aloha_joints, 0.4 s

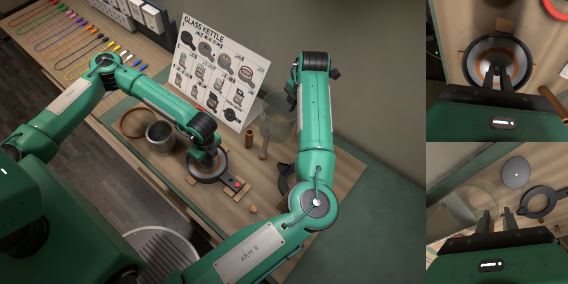R joints 93 19 -83 53 -92 98 -126, 774 -173 183, 1 0 -100, -34 -94 0, 33. L joints 87 18 -95 105 -95 86 -6, 502 -9 53, 0 0 -100, 100 -4 0, 15. Torso joints 559. Base. Camera 217 -350 916, 35 37 -86, 65 -75 -6
[1.511, 0.320, -1.651, 1.824, -1.654, 1.493, -0.102, 0.14, 1.628, 0.335, -1.454, 0.933, -1.613, 1.703, -2.200, 0.30, 0.559, 0.000, 0.000, 0.000]

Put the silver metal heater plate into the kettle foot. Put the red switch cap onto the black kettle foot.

[1.504, 0.319, -1.655, 1.820, -1.660, 1.488, -0.104, 0.00, 1.628, 0.334, -1.454, 0.929, -1.613, 1.703, -2.202, 0.30, 0.559, 0.000, 0.000, 0.000]
